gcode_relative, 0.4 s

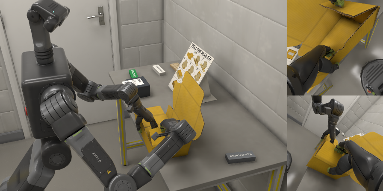R 426 -127 913, 2 34 -94, 6 94 35, 68, tips 15 5 124, 21 89 125, 4 88 125, -12 89 122, -27 90 109. L 372 59 828, -22 6 -97, -93 29 23, 42, tips 17 -41 122, 19 -100 125, 2 -96 124, -12 -98 121, -27 -95 107. Base. Camera 20 -1186 1802, 24 82 -51, 95 -30 -3

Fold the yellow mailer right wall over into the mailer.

T1 G91 G1 X0.3 Y2.8 Z-4.1 A0.0 B0.0 C0.0 S69.8
T1 M100 (index) 0.5 -1.3 0.3
T2 G91 G1 X0.0 Y0.0 Z0.0 A0.0 B0.0 C0.0 S27.0
